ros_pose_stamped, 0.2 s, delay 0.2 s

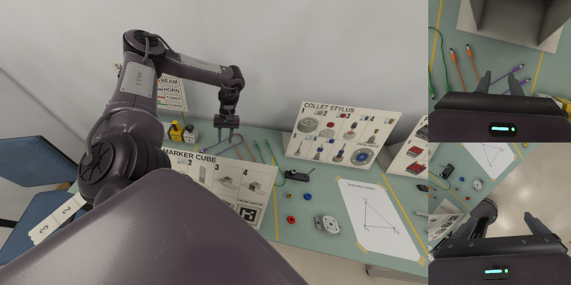R 458 -336 457, 0 0 -100, 0 -100 0, 110. L 430 350 152, -25 -24 -94, -71 71 1, 38. Base. Head 49 52. Camera 106 57 684, 41 47 -79, 75 -66 0
right_pose: {position: {x: 0.4577, y: -0.3362, z: 0.4573}, orientation: {x: -1.000, y: 0.000, z: 0.001, w: 0.000}}
right_gripper: {position: 0.1100}
left_pose: {position: {x: 0.4296, y: 0.3502, z: 0.1524}, orientation: {x: 0.378, y: -0.909, z: 0.064, w: 0.164}}
left_gripper: {position: 0.0383}
base: {forward: 0.0000, left: 0.0000, turn_left: 0.000}
head: {pan: 0.851, tilt: 0.902}

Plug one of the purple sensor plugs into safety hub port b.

right_pose: {position: {x: 0.4576, y: -0.3363, z: 0.4573}, orientation: {x: -1.000, y: 0.000, z: 0.001, w: 0.000}}
left_pose: {position: {x: 0.4073, y: 0.4004, z: 0.1158}, orientation: {x: 0.156, y: -0.971, z: 0.026, w: 0.177}}
base: {forward: -0.0001, left: 0.0002, turn_left: 0.000}
head: {pan: 0.849, tilt: 0.902}
